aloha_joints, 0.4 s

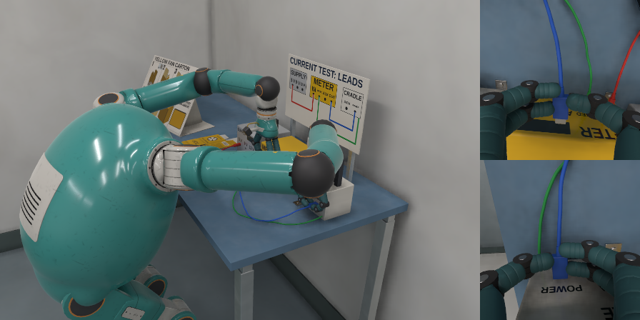R joints 106 100 -73 118 104 -83 -38, 439 -337 35, -3 5 -100, 15 99 4, 8, tips 0 -15 130, 12 7 131, -12 13 131. L joints 133 21 -71 81 101 -96 -6, 435 -136 107, 0 0 -100, 10 100 0, 8, tips 0 15 128, 12 -7 130, -12 -13 131. Torso joints 330. Base. Camera -331 -1010 668, 55 72 -43, 80 -60 1
[2.326, 0.366, -1.243, 1.408, 1.761, -1.684, -0.099, 0.06, 0.000, 0.015, 0.128, 0.012, -0.007, 0.130, -0.012, -0.013, 0.131, 1.856, 1.753, -1.281, 2.064, 1.820, -1.447, -0.671, 0.06, 0.000, -0.015, 0.130, 0.012, 0.007, 0.131, -0.012, 0.013, 0.131, 0.330, 0.000, 0.000, 0.000]

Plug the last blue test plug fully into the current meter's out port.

[2.326, 0.366, -1.243, 1.408, 1.761, -1.684, -0.099, 0.00, 0.000, 0.001, 0.120, 0.012, 0.004, 0.123, -0.012, 0.001, 0.123, 1.856, 1.752, -1.281, 2.059, 1.819, -1.447, -0.673, 0.23, 0.000, -0.025, 0.131, 0.012, 0.024, 0.131, -0.012, 0.024, 0.131, 0.330, 0.000, 0.000, 0.000]
